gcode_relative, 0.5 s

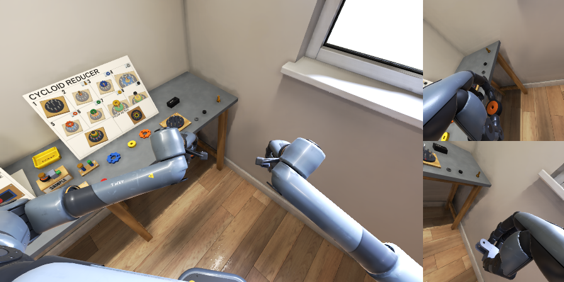R 497 -142 131, 1 0 -100, 100 1 1, 23, tips 16 26 123, 25 66 125, 6 66 125, -14 43 56. L 494 140 129, 1 0 -100, -100 0 -1, 13, tips 17 -25 108, 26 -65 108, 6 -45 63, -14 -43 57. Base. Camera 123 10 671, 63 9 -77, 14 -99 0

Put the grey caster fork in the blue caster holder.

T1 G91 G1 X0.4 Y0.8 Z0.4 A0.0 B0.0 C0.0 S7.7
T1 M100 (thumb) 1.0 6.8 -2.6
T1 M100 (index) -0.5 -3.1 -0.7
T1 M100 (middle) 0.0 -2.7 -0.8
T2 G91 G1 X-0.7 Y0.7 Z-0.3 A0.0 B0.0 C0.0 S0.0
M100 (base) 12.9 0.4 4.4
